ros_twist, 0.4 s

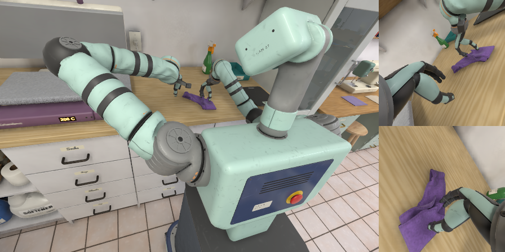R 592 -85 626, -23 -7 -97, 93 27 -24, 52, tips 13 7 104, 17 72 105, 3 71 105. L 509 110 728, 19 -9 -98, -88 43 -21, 38, tips 13 -14 104, 18 -64 105, 3 -65 106. Base. Camera -159 299 1133, 69 -29 -66, -28 -95 13

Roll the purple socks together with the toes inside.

right_twist: {linear: {x: 0.006, y: 0.002, z: 0.061}, angular: {x: 0.09, y: -0.40, z: -0.14}}
right_gripper: {position: 0.053}
right_thumb: {thumb_x: 0.000, thumb_y: 0.000, thumb_z: 0.000}
right_index: {index_x: 0.000, index_y: -0.002, index_z: 0.000}
right_middle: {middle_x: 0.000, middle_y: 0.000, middle_z: 0.000}
left_twist: {linear: {x: 0.000, y: 0.000, z: 0.000}, angular: {x: 0.00, y: 0.00, z: 0.00}}
left_gripper: {position: 0.038}
left_thumb: {thumb_x: 0.000, thumb_y: 0.000, thumb_z: 0.000}
left_index: {index_x: 0.000, index_y: 0.000, index_z: 0.000}
left_middle: {middle_x: 0.000, middle_y: 0.000, middle_z: 0.000}
cmd_vel: {linear: {x: 0.000, y: 0.000}, angular: {z: 0.000}}
